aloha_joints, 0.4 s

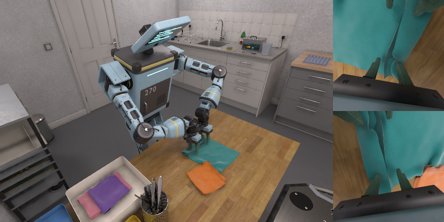R joints 66 11 -88 88 43 -82 -11, 412 9 785, 19 0 -98, 98 1 19, 44. L joints 93 27 -123 104 57 -57 3, 412 135 785, 18 0 -98, -98 -1 -18, 44. Torso joints 494. Base. Camera 917 -710 1651, -61 58 -54, 71 70 -4
[1.627, 0.477, -2.144, 1.806, 0.997, -0.990, 0.048, 0.40, 1.158, 0.187, -1.535, 1.541, 0.754, -1.434, -0.188, 0.40, 0.494, 0.000, 0.000, 0.000]

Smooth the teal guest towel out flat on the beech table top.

[1.625, 0.480, -2.146, 1.817, 0.986, -0.993, 0.058, 0.40, 1.153, 0.189, -1.538, 1.552, 0.748, -1.437, -0.180, 0.40, 0.494, 0.000, 0.000, 0.000]
